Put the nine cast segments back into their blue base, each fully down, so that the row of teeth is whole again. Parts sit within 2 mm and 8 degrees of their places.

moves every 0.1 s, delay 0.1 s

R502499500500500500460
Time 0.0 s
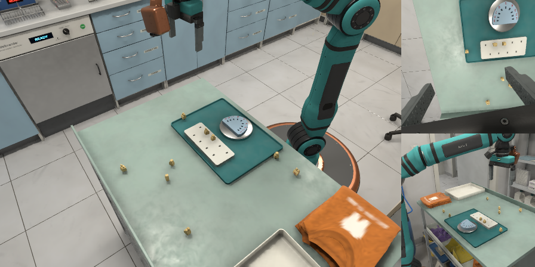C546 R491605443500600500569500428110

R504501496499497501460
R508506491497493503460
R512513485493485506460
R515522482489477509467
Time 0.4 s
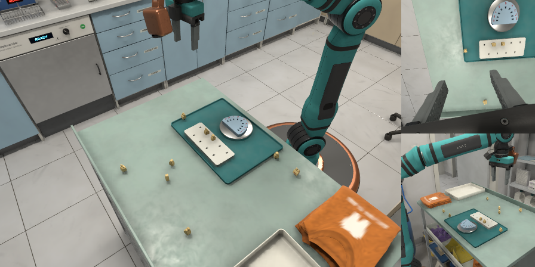C546 R492607441498600497574500433044

R515529481485470511500
R514535482482466511500
R513537483480465509500
R512539484479465507500
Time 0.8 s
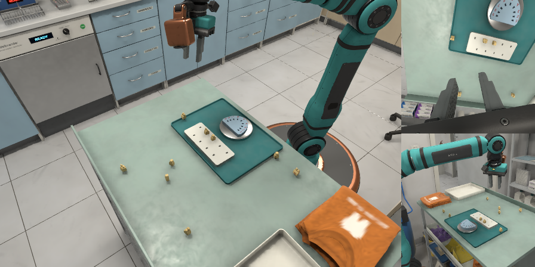C546 R497618435491597476594500465033

R511541485478465505500
R511543486478465503500
R512545486478465500500
R512548486478465498500
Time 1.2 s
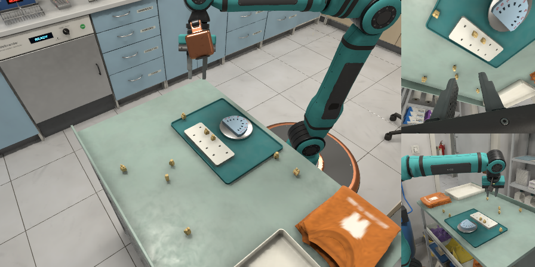C546 R500631430500589454600500500033

R512553486479465496500
R513559486479465493500
R512563486482468492500
R511565488485473492500
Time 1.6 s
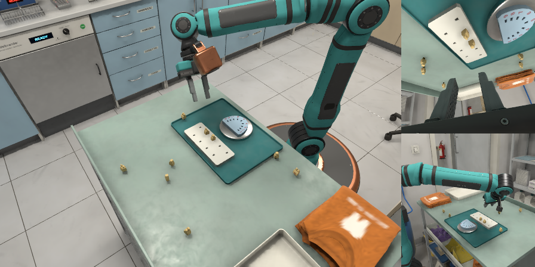C546 R504652425530572438590501545033

R509557490490481494500
R508545493495489496500
R506527496498495498500
R504513499500498499500
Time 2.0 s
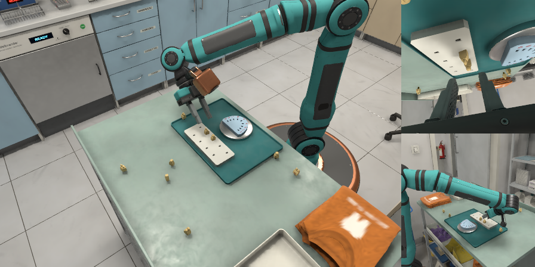C546 R506669422545564438580501559033

hold
hold
hold
hold
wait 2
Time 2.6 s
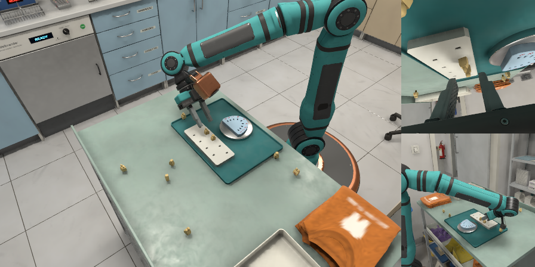C546 R507670422546564439580500560033

R502498500
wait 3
R501499499
R502503498
R502507496500501500500
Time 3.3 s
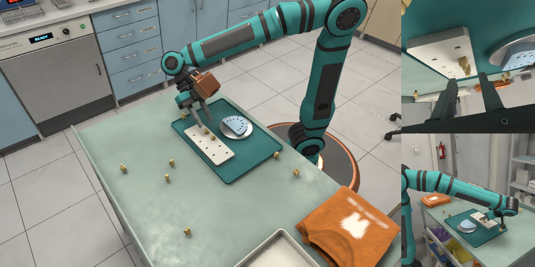C546 R507671422546564439580500560033

R503512494
R504514494
R504513494
R504511495
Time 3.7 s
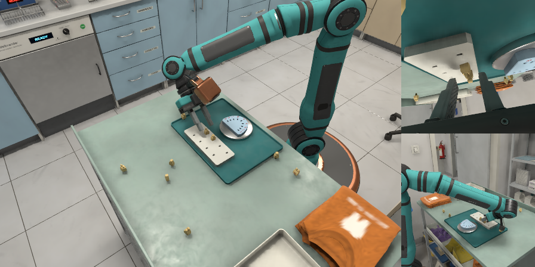C546 R508675420545564438581500559033

R503508496
R503505498
R502502499
hold
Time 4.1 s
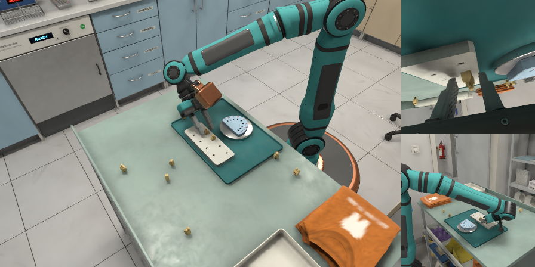C546 R508678419545564438581500559033

hold
R501499500499501501467
hold
hold
R502499500500500500500
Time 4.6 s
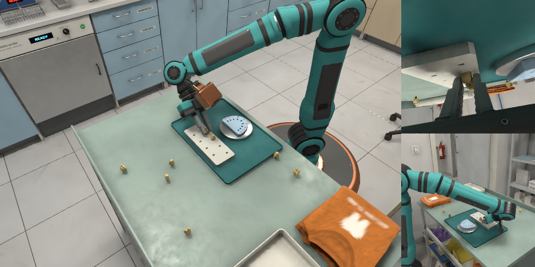C546 R508678419544564437581501559014

R501497500
R501494500
R501490500
R502485500
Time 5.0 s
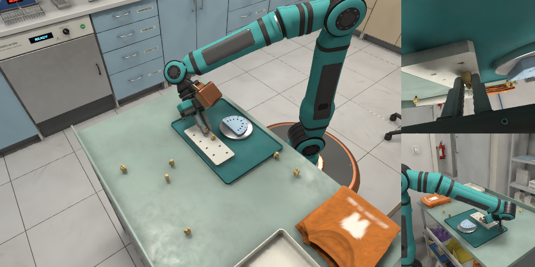C546 R508677419545564438581501559014

R502482500
R502481500
R501485500
hold
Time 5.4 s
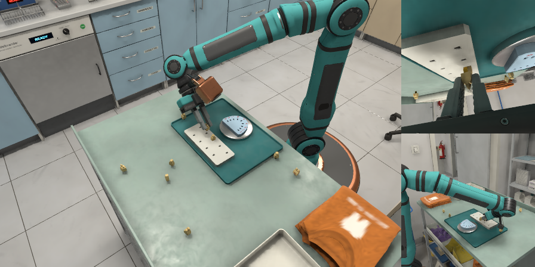C546 R508671419545564438581501559014

hold
hold
hold
R507490501500502500500
R514482502500506500500
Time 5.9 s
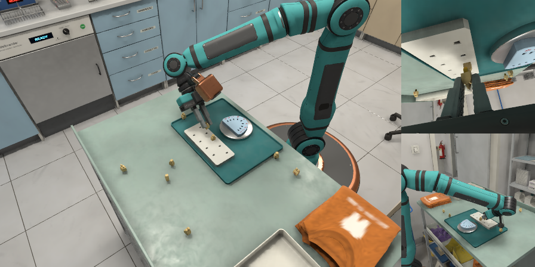C546 R508670419545564437581500558014

R529478506500516500500
R542481509500526501500
R551488512500533501500
R554494512500536501500
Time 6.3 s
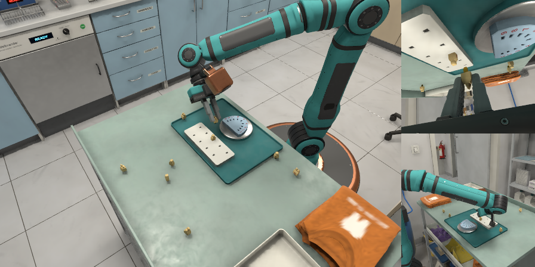C546 R520664421528564428593501537014

R552501512501536500500
R550506512501534500500
R541510510501527500500
R529513507500518501500
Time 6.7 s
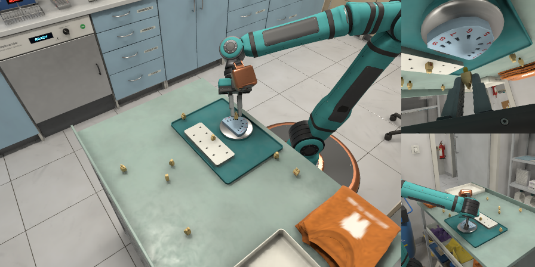C546 R537665426498564423600500498014

R515512504500509500500
R506507503500504500500
hold
hold
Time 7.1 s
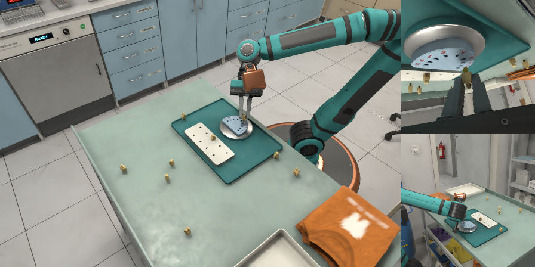C546 R540668427491564424599501489014

hold
R501499500
hold
R500502500
R500504501
R499507501
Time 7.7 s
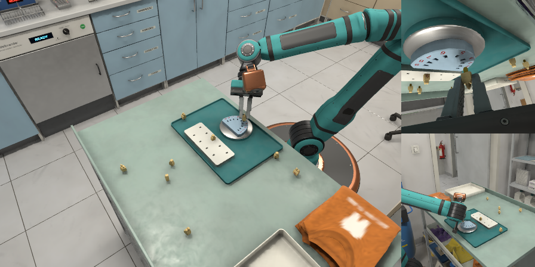C546 R540669426491564424599501489014

R500507501
R500508501
R501508501
R501508501
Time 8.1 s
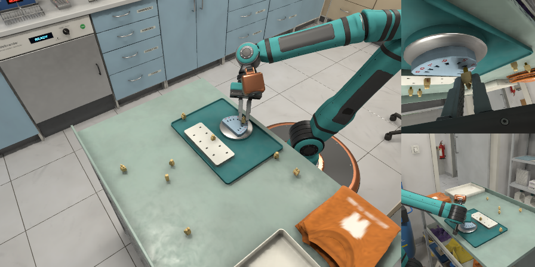C546 R540672426491564424599501489014

R501507501
R501506500
hold
hold
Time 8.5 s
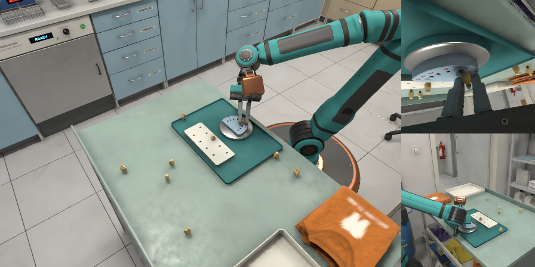C546 R540674427491564424599501489014

hold
R501500500500500500514
R501500500500500500504
hold
hold
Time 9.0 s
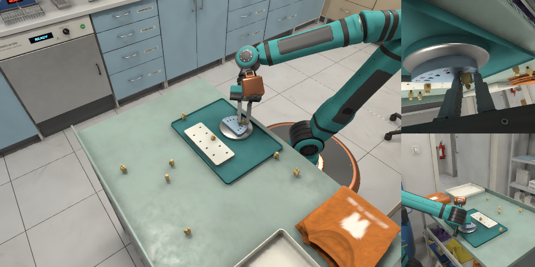C546 R540674426491564424599501489018

R500496501
R500489501
R499482498
R497476492501501500500
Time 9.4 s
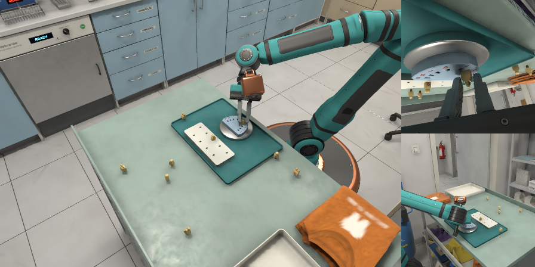C546 R540673426491564424599501489018

R492476481502503499515
R485480467504507499500
R479487455505510499500
R475492447506512499500
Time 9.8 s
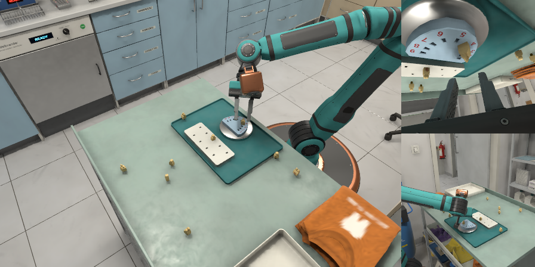C546 R536665417487568427599500483033

R473496445507513499500
R472498442507515498500
R471500440508516498500
R470501437508517497500
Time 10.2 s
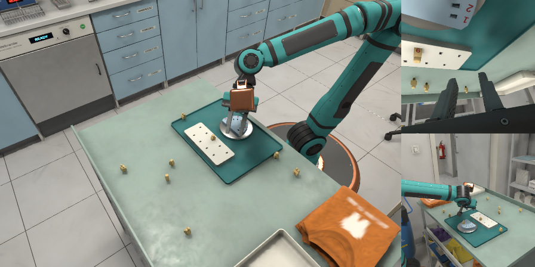C546 R528664400479574436595500469033

R469502434508517497500
R469503433507517497500
R469504432507517496500
R469505432507517496500
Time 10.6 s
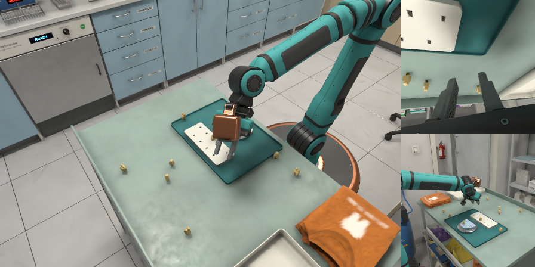C546 R516666375471582450586500449033

R469506432507517495500
R469508432507516495500
R469509433506515495500
R470510435505514495500
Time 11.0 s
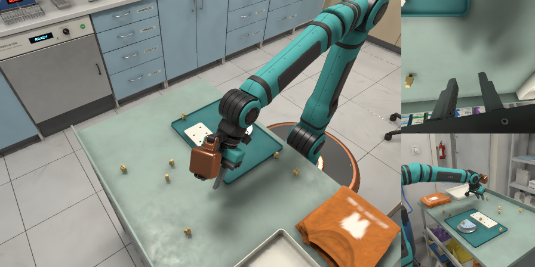C546 R506669352468587464575500433033

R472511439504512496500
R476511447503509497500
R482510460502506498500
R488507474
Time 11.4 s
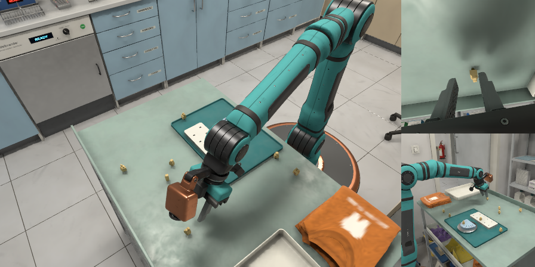C546 R497673333468590472566500425033

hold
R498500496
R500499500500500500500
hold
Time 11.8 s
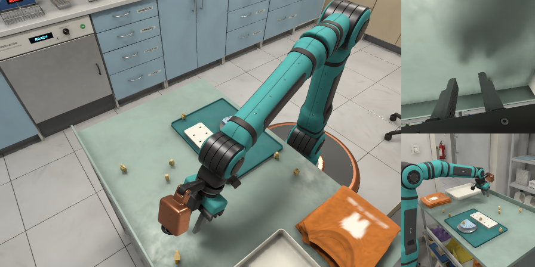C546 R495674330468591473565500424033

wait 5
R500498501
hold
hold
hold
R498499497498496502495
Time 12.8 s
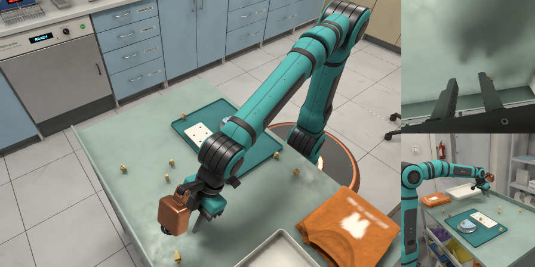C546 R495674330468591473565500424033

R496498492497491503500
R493497488494483506500
R493497487492478507500
R493497488490474508500
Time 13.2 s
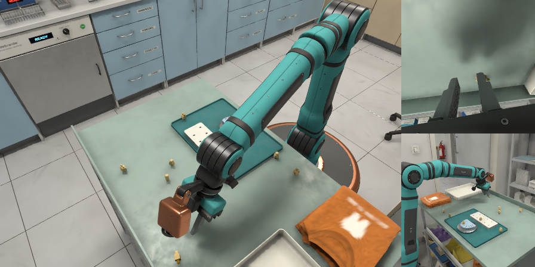C546 R494674327468588465574500432028

R494496490489474507500
R495497491489475506500
R495497491489476505500
R496497491488476505500
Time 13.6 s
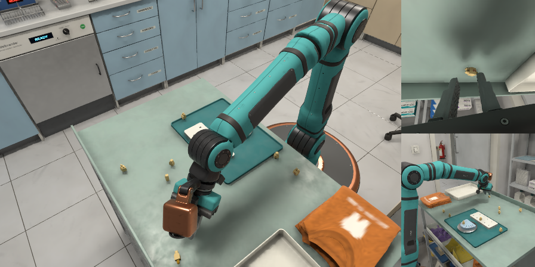C546 R492673323475581446590500457028

R496497491488475504500
R496497491487473503500
R496498491486471502500
R495499490485470501500
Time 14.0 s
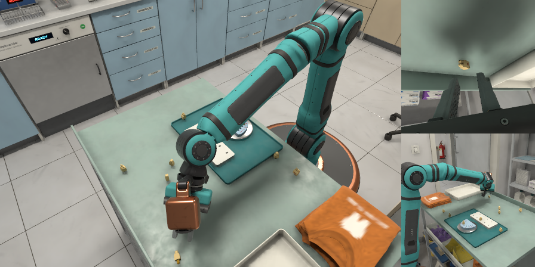C546 R490672320490571431599500486028

R495499490486472500500
R496500491489477499500
R497501492492483499500
R499502495495490499500
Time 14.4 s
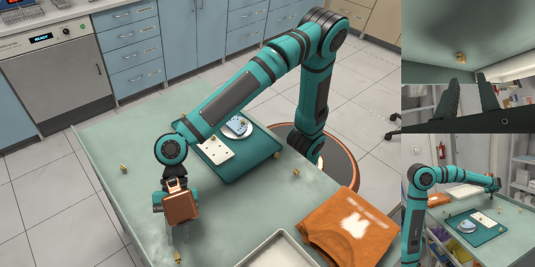C546 R488673316513560421599500516028

hold
hold
hold
hold
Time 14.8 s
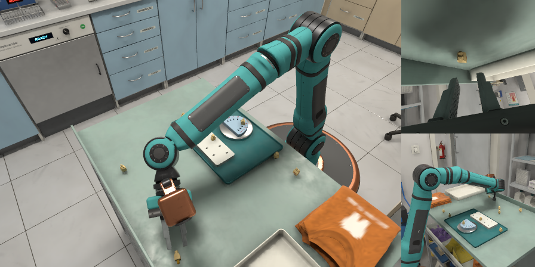C546 R488673316518557420597500522028

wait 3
R501499500
hold
hold
R498500501
R496502502
R497507501
R499511498
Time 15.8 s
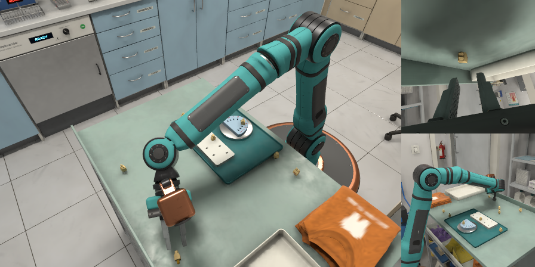C546 R487674316518557420597500522028

R502515495
R502516494
R503516494
R502514495
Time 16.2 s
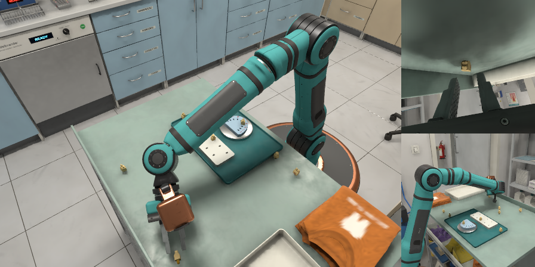C546 R487679314518557420597500522028

R502510496
R501506498
hold
hold
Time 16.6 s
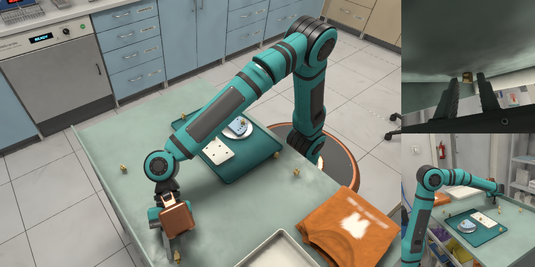C546 R487683313518557420597500522028

hold
R501499500500500500472
hold
hold
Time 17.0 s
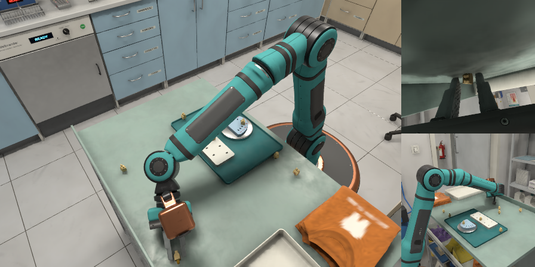C546 R487683313518557420597500522014

hold
R501497501
R501494501
R501489501
R501484500
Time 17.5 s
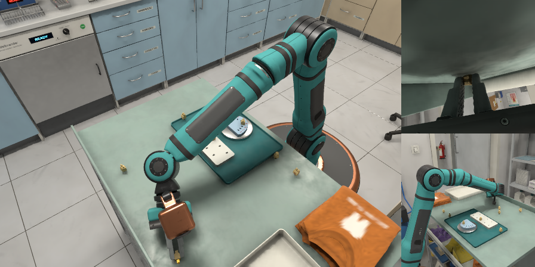C546 R487683313518557420597500522013

R501482500
R501481500
R501485501
hold
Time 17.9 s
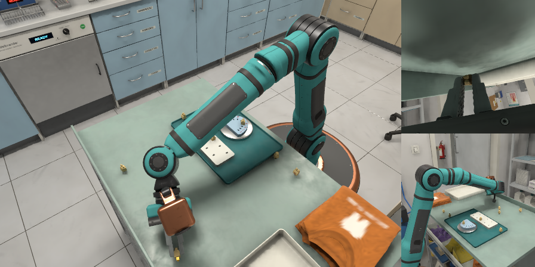C546 R487677313518557420597500522013

hold
hold
R503491506501501500500
R507484514504502500500
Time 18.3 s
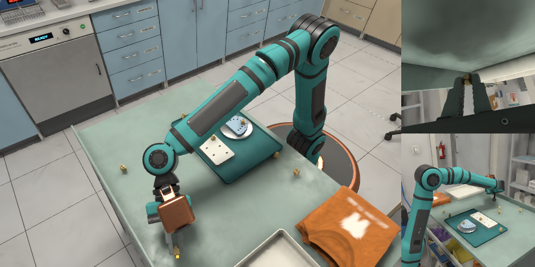C546 R487676313518557420597500522013

R516476531510504502500
R523475547516506503500
R530478561522508504500
R532482568526510503500
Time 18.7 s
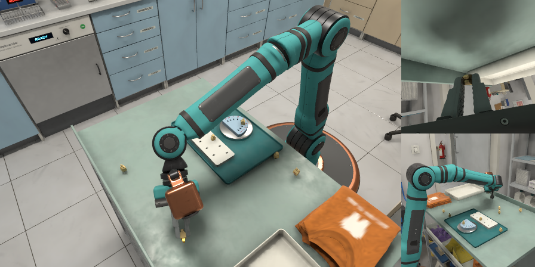C546 R492669324513567427598500518013

R533487570529511503500
R533489571531511502500
R534491572532511501500
R534492572533511500500
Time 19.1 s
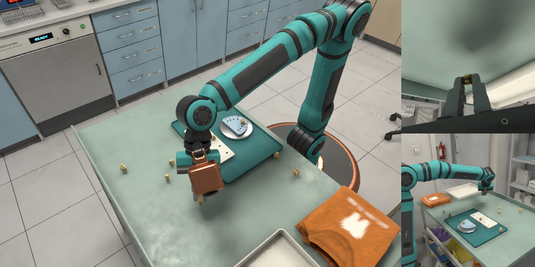C546 R505664350502589455600499503013

R535494573533511499500
R534495573533511498500
R534496573533512496500
R534497573533512495500
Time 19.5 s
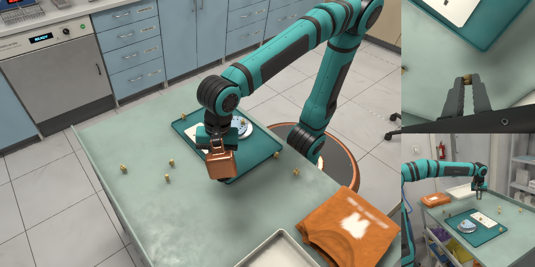C546 R516663375500599490599499490013

R535498572532511494500
R536498572532511493500
R536499573531511492500
R535500572531511491500
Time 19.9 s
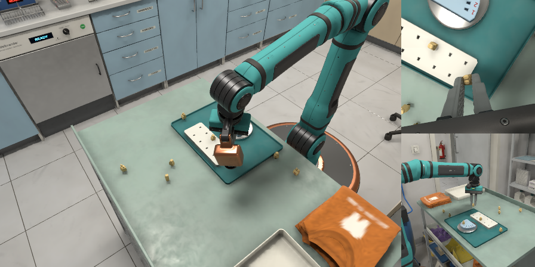C546 R527663399508596525597499476013

R533502569528510491500
R531503562525509491500
R524506547518506493500
R517508532512504495500
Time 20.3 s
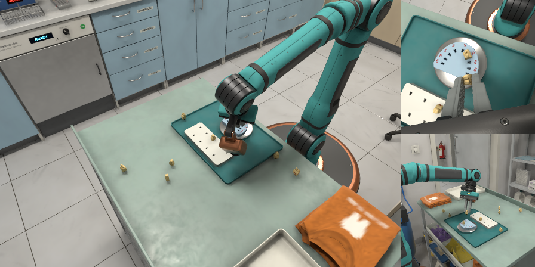C546 R537664421520584550594498465013

R509507516
hold
hold
hold
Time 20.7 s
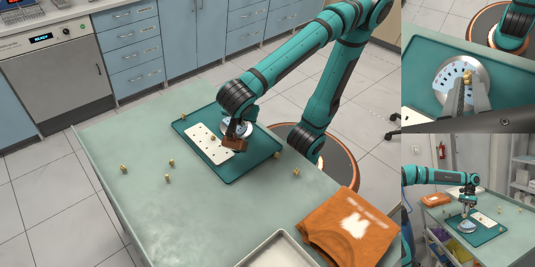C546 R539666425523581554593498464013

R501502501
R501505501499501501500
R501510501
R501512501
R501513501
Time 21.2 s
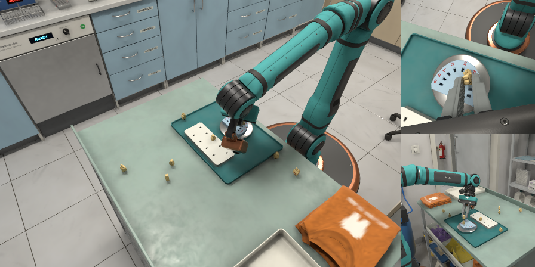C546 R539668425523581553593498463013

R501512500
R501511500
R501510500
R501508501
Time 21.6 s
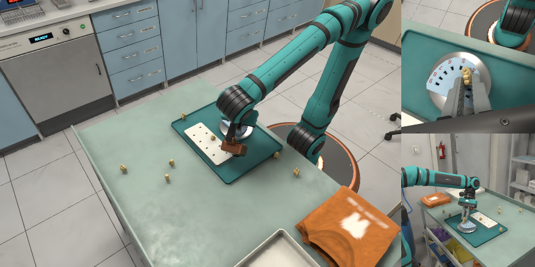C546 R539673425523581553593498463013

R501506501
hold
R501504500
hold
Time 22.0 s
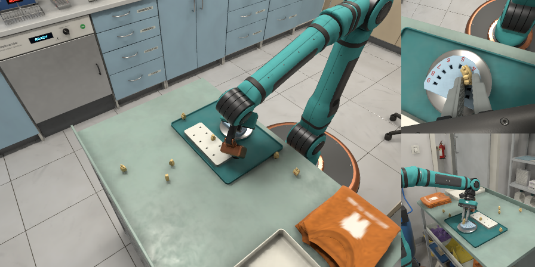C546 R539674425523581554593499463013

hold
hold
R501501500500500500515
R501500500500500500505
